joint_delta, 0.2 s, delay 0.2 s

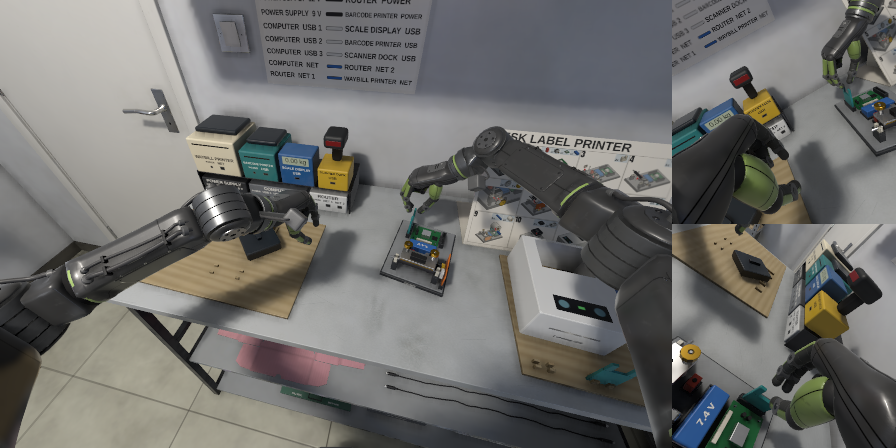R joints 83 31 -85 45 120 -63 -64, 648 -205 925, 5 6 -100, 39 92 7, 11, tips 15 34 124, 24 60 125, 7 60 125, -10 41 64, -21 39 59. L joints 60 40 -62 115 42 -62 54, 518 52 973, 16 -31 -94, -91 32 -26, 17, tips 15 -24 124, 15 -69 126, 6 -44 74, -10 -41 66, -21 -39 60. Torso joints 409. Base. Head 0 43. Camera 107 0 1382, 72 0 -69, 0 -100 0

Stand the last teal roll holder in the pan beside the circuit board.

R547623446706460584680505t500497500i500503500m500503500r500499502l500500500 L500500500501500499500500t500500500i500500500m500501499l500500500 B500500500
